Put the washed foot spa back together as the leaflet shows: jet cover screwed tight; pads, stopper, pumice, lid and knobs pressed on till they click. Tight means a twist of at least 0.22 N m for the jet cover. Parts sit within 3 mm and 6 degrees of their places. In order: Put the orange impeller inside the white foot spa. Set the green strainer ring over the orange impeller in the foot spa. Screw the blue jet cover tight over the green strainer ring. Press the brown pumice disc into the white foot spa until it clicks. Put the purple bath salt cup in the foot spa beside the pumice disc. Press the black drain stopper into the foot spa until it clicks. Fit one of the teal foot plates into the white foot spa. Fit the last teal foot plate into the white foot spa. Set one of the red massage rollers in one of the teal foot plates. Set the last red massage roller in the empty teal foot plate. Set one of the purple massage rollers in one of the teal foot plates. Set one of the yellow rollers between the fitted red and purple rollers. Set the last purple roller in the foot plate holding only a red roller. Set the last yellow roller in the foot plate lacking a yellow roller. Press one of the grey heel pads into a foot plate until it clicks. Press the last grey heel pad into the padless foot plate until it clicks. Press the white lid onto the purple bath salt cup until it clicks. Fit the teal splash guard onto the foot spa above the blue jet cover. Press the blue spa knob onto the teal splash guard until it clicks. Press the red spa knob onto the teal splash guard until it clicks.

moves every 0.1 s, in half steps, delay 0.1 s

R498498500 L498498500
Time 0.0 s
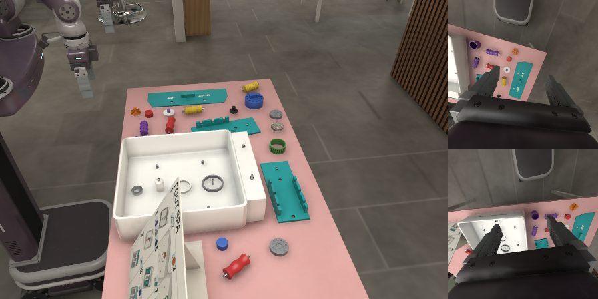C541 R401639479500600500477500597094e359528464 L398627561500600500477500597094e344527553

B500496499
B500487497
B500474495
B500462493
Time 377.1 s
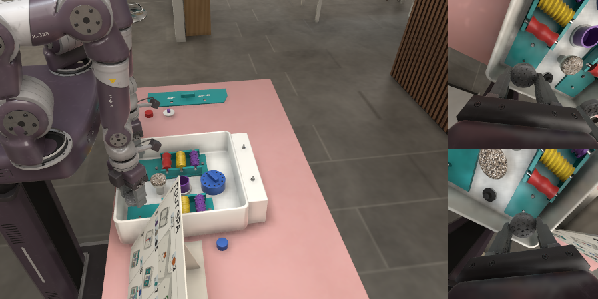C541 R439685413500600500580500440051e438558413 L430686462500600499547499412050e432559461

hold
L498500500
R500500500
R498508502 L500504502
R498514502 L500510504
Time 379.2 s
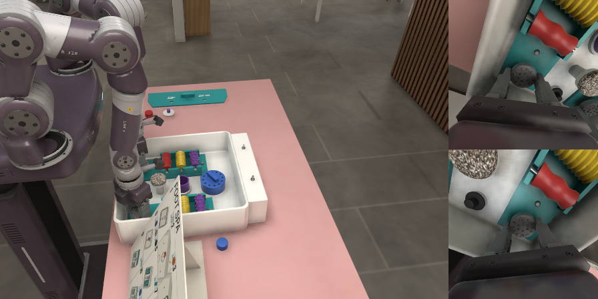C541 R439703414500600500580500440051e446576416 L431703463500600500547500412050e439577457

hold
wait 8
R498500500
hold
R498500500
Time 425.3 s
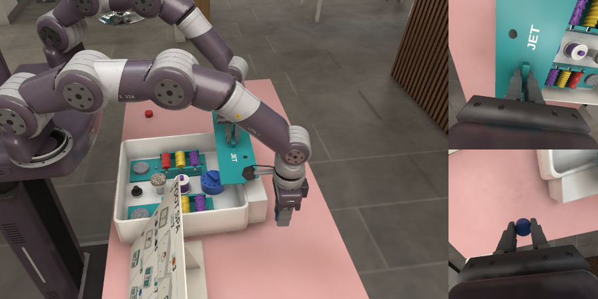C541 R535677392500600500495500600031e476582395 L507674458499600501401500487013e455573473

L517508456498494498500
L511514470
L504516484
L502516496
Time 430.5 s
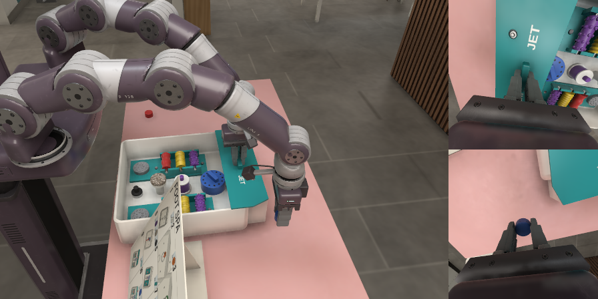C541 R535677392500600500495500600031e477583395 L510686451500600500401500484013e458586469

L498498502500500500500
hold
hold
hold
hold
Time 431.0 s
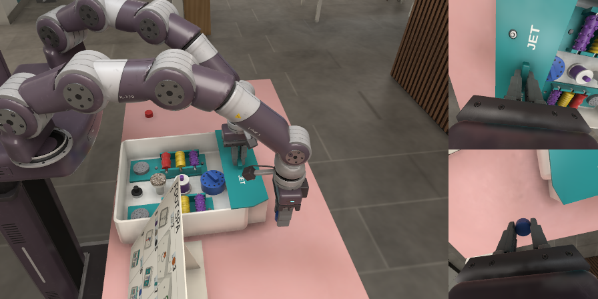C541 R535677392500600500495500600031e476582395 L510686451500600500401500484013e458585469

hold
L498500502
hold
L498502502
hold
L496504500
hold
L496506502
L496508502
hold
L496510502
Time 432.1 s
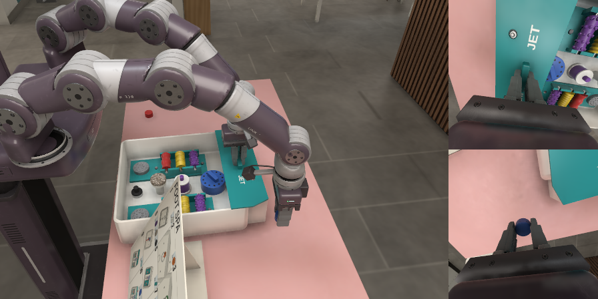C541 R535677392500600500495500600031e477583395 L510686451500600500401500484013e458586469

L496512502
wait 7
L496510502
L496508502
L496506502
L496504502
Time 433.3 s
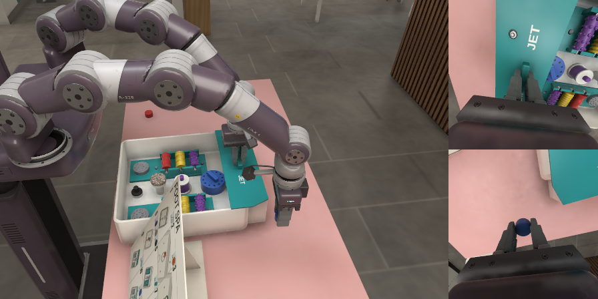C541 R535677392500600500495500600031e477583395 L510686451500600500401500484013e458586469

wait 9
L498498502
hold
hold
hold
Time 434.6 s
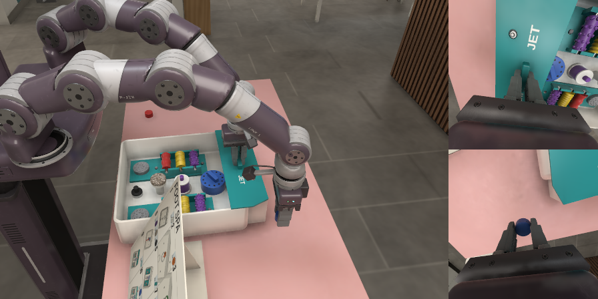C541 R535677392500600500495500600031e476582395 L510686451500600500401500484013e458585469

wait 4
L498498502500500500537
hold
hold
hold
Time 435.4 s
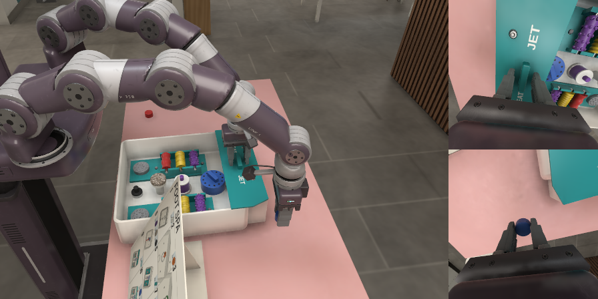C541 R535677392500600500495500600031e476582395 L510686451500600500401500484050e458586469

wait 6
L498496500
L498492502
L494478508
L486466516
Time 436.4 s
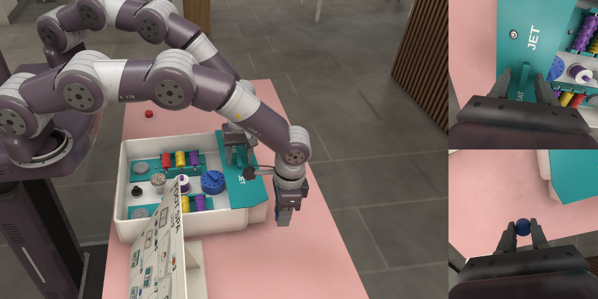C541 R535677391499600500495499600031e476582395 L510684451500600500401500484050e457583469

L475460527
L465462541
L455468555
L446478567
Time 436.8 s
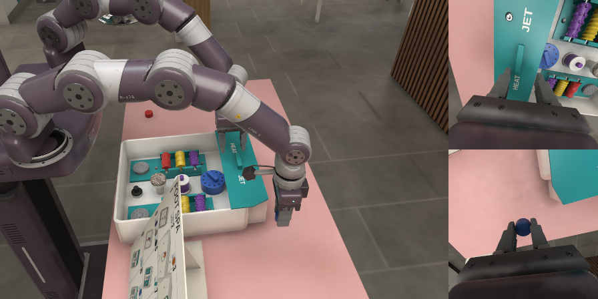C541 R535677392499600501495499600031e476582395 L503676460501600500401501484050e453571474

L440490571
L436498569
R496498504 L438500567
R496498508 L438502567
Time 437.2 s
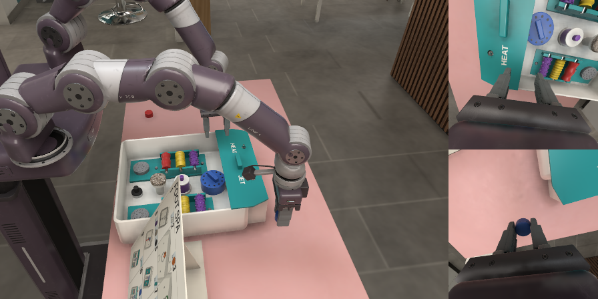C541 R535677392499600500495499600031e476582395 L490675474501600499401501484050e448562482

R494496514 L436502567
R492496520500498500500 L434500567
R487496526 L434500569
R485494532500498500500 L434500571
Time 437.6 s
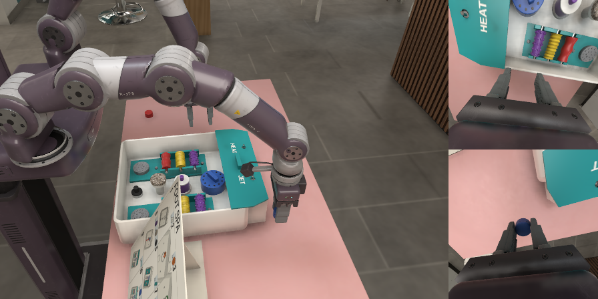C541 R534677395499600500494500600031e476581397 L478675487501600499401501484050e444558489

R483494538500496500500 L434502569
R483494542500496500500 L434504567
R481494546500496500500 L434508567
R481492550500496500500 L437512565
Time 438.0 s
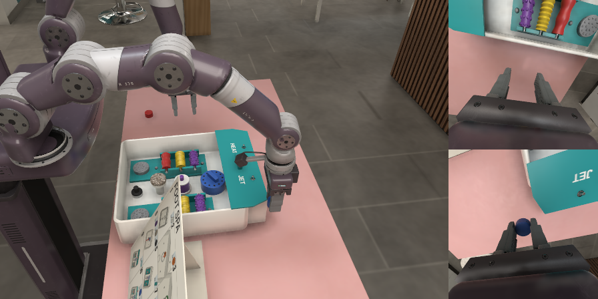C541 R530676405500600500491500600031e475577403 L462677504501600499401500484050e438554501

R479494548500496500500 L439518563
R479494546500496500500 L439522563
R481492546500496500500 L441526563
R481492546500496500500 L441528565
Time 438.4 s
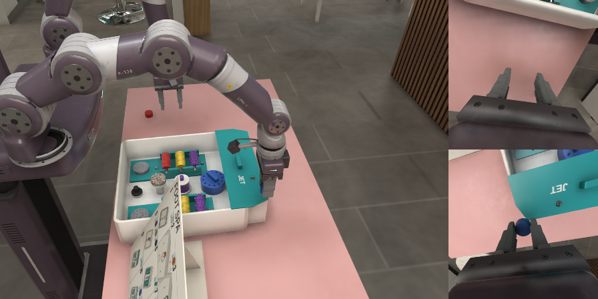C541 R526675415500600499488501599031e473573409 L449681518500600499401500484050e434556513

R483492544502496500500 L441530565
R483494540502496500500e498496512 L441530565e469528559
R485496536 L441528563
R487496534500498500500 L441526563
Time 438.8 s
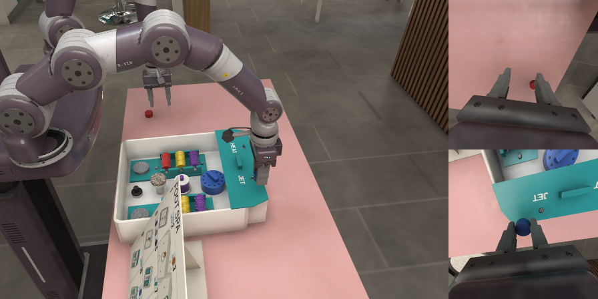C541 R523674425500600500485500599031e471571414 L437688532500600500401500484050e428562526

R489496530500498500500 L443526559
R489498526 L449530553
R490498520 L461532543
R492500516 L471532533
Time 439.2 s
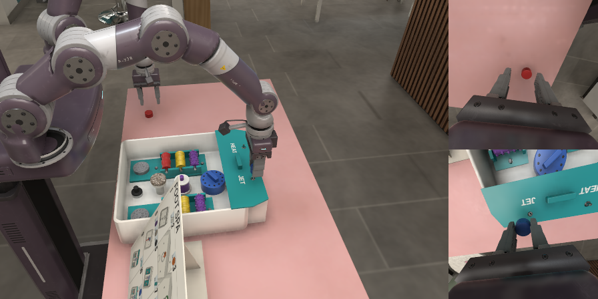C541 R521674431500600500485500599031e470571418 L426695543500600499401500484050e422568540

R494500512 L482536522
R494500510 L492542514
R496500508 L496536510
R496500508 L496528508
